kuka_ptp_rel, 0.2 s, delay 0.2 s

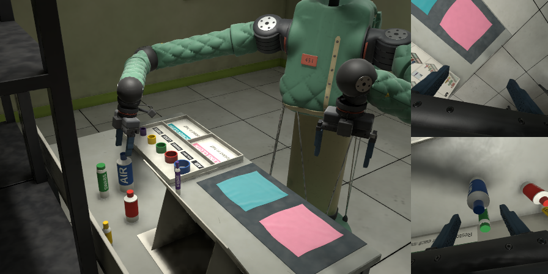R joints 55 67 -53 105 -112 91 -118, 762 -511 174, 17 -10 -98, 50 87 0, 75. L joints 74 40 -55 102 81 -115 57, 783 203 348, 0 0 -100, 0 100 0, 110. Torso joints 644. Base. Camera 1736 300 871, -79 -40 -47, -46 89 1

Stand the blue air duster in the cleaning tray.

R: PTP_REL {A1 -1.36, A2 -0.34, A3 -0.70, A4 -0.58, A5 -1.10, A6 -1.84, A7 0.14}
